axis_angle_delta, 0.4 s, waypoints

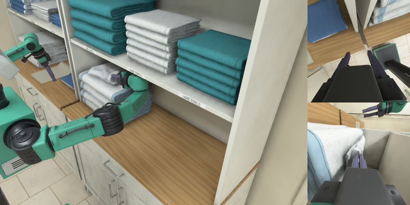R 575 61 251, 7 96 -27, 2 27 96, 2. L 397 413 184, 24 -7 -97, -26 -96 1, 55. Camera -37 -865 810, 58 60 -55, 72 -69 0

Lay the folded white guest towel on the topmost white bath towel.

right position: 0.0 -0.1 -0.2; rotation: -0.80 0.17 0.58 0.2; gripper: 0.0
left position: 0.0 0.0 0.0
